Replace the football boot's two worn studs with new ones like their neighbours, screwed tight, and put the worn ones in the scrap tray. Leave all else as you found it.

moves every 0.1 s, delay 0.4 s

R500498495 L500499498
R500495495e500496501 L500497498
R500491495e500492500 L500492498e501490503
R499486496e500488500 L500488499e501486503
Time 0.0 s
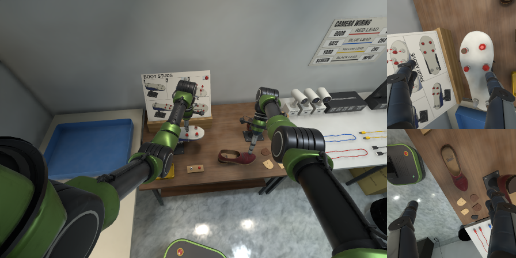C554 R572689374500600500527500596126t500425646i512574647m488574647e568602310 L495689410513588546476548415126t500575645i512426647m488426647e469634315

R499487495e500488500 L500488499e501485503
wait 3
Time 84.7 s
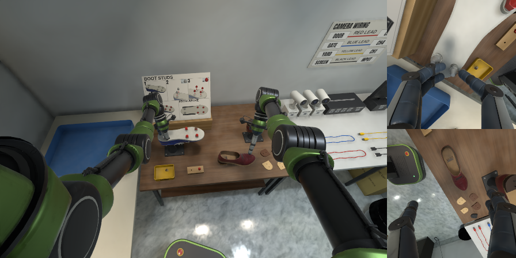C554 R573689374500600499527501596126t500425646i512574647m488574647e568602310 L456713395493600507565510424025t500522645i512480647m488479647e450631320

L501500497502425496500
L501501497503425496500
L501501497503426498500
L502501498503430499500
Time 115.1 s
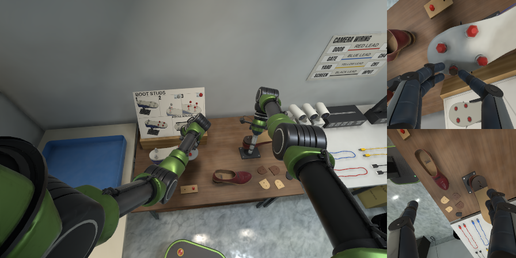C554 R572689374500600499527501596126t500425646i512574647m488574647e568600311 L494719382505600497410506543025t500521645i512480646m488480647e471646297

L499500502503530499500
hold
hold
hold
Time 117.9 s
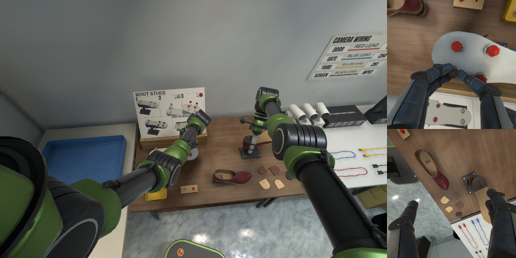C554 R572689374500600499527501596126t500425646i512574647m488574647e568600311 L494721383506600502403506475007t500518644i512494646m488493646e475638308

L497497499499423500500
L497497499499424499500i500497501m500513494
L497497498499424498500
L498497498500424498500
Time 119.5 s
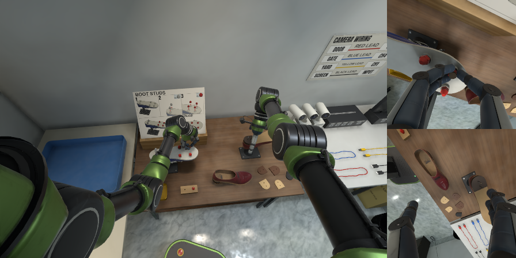C554 R572689374500600499527501596126t500425646i512574647m488574647e568600310 L493721382496600497588505548005t500517644i512498644m488493646e460650293

hold
hold
Lt500493498i500499501m500509496
L501497497500504500500t500498499i500499500m500502499
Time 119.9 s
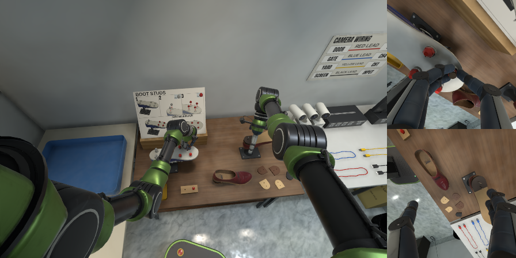C554 R573689374500600499527501596126t500425646i512574647m488574647e568600310 L493721382498600498576503565005t500517644i512498644m488492646e460652288

L501496498500523500500t500501500m500499500
L501495498500546500500t500502500i500497500m500497500
L501494499500564500500t500503500i500496500m500496500
L502494500500572500500t500505500i500492500m500492500
L502495501500574500500t500506500i500485501m500489500
L502496500500575500500i500485501
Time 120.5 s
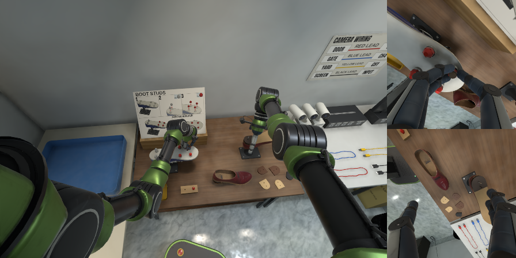C554 R573689374500600499527501596126t500425646i512574647m488574647e568600310 L493721382498600498577503564006t500518645i512497644m488492646e460651289

L502497500500575500500t500500501i500491501
L502497499499575499500t500497500i500497501
L502497499499575499500t500496500
L502497498499575500500t500497500
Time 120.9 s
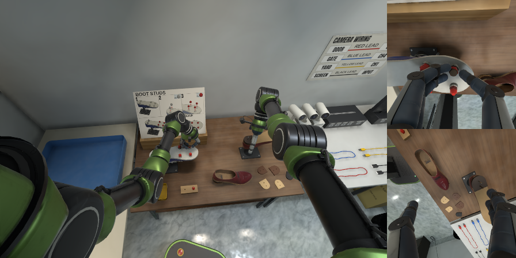C554 R573689374500600499527501596126t500425646i512574647m488574647e568600311 L493720383495600500600505501017t500523645i512491644m488487646e461646300

L502497497499575500500
L502496496499575500500
L501496495499575501500
L500496495500575501500
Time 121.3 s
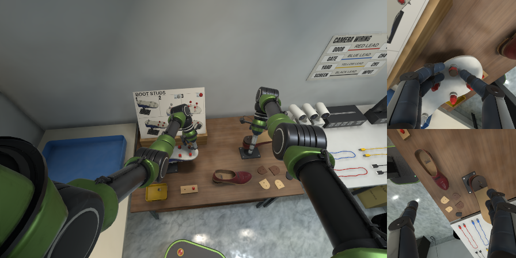C554 R572689374500600499527501596126t500425646i512574647m488574647e568600311 L493719383497600505559506419027t500523645i512479646m488479646e466636313

L500497496500575501500
L499498497500575501500
L499498497500575501500
L499499497501575501500
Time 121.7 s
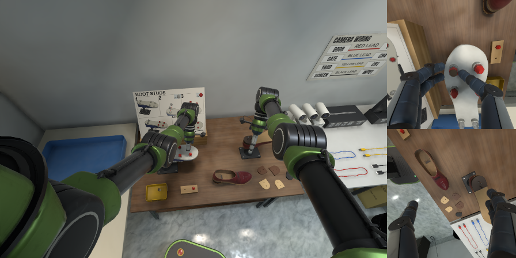C554 R572689374500600499527501596126t500425646i512574647m488574647e568600310 L494719383502600506479506403025t500522645i512479646m488479646e473627321

L499499497501575501500
L499499497501575502500
L499499498502575502500
L499499498502576502500
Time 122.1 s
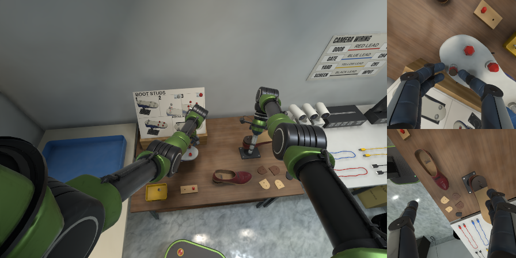C554 R572689374500600499527501596126t500425646i512574647m488574647e568600311 L494719383506600502413506451025t500522645i512479646m488479646e476633314

L499500498503576502500
L498501499503575501500
L499502499503573500500
L499502500503569499500
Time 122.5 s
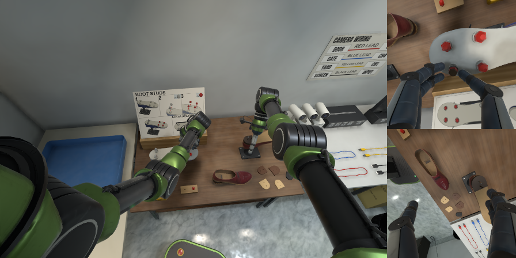C554 R572689374500600499527501596126t500425646i512574647m488574647e568600311 L494719382506600497406506533025t500522645i512479646m488479646e473644300

L499501501503551499500
L500500501503530499500
hold
hold
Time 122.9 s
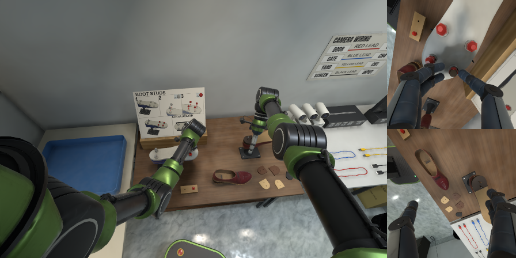C554 R572689374500600499527501596126t500425646i512574647m488574647e568600311 L494720382501600495462505592025t500522645i512479646m488479646e467651289

hold
hold
hold
L499499499500501499500t500495500i500504500m500505500
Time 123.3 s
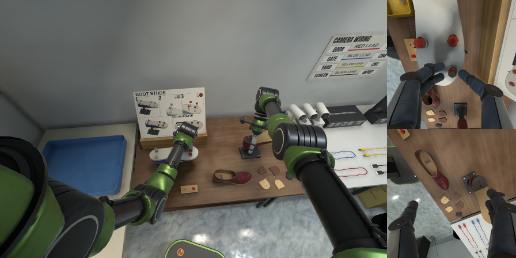C554 R573689374500600499527501596126t500425646i512574647m488574647e568600311 L494720383499600497506503600025t500522645i512479646m488479646e463653285

L499499498500502500500
L500499498500503500500t500495500i500504500m500505500
L501500498500503500500t500495500i500504500m500505500
Lt500501500i500504500m500505500
L500500498t500501499i500504500m500505500
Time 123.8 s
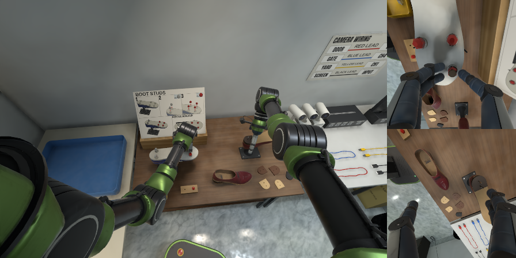C554 R572689374500600499527501596126t500425646i512574647m488574647e568600311 L494720383500600498507502600025t500522645i512480646m488479646e463653285

L500500498i500504500m500505500
L500500499500497500500i500504500m500505500
L500500499499480500500i500505500m500505500
L500499499499460500500t500501500i500505500m500505500
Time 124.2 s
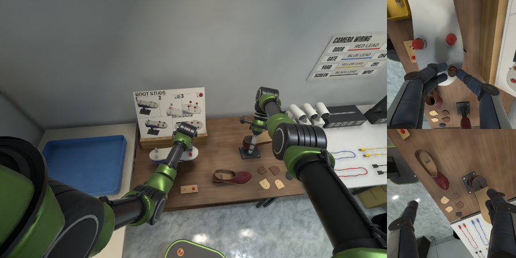C554 R573689374500600499527501596126t500425646i512574647m488574647e568600311 L494720382500600498510502599015t500517646i512485646m488486647e463653285

L501499499499442500500i500505500
L501498500500432500500i500501500m500501499
L500498501500427500500t500494498i500502499m500504498
L500498501500425500500t500488496i500504497m500507496
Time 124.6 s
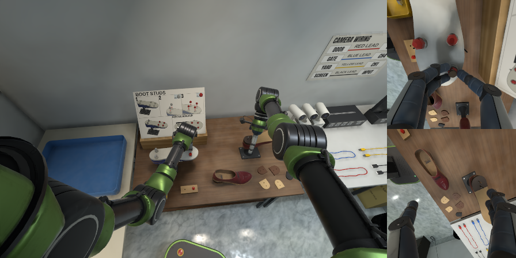C554 R572689374500600499527501596126t500425646i512574647m488574647e568600311 L494720382500600497508503600011t500519645i512489646m488491647e463653285

L499498501499424500500t500486495i500507496m500509496
L500498500499424500500t500488496
L500498500499425501500i500506498m500510496
L500497501500425501500i500505498m500511495
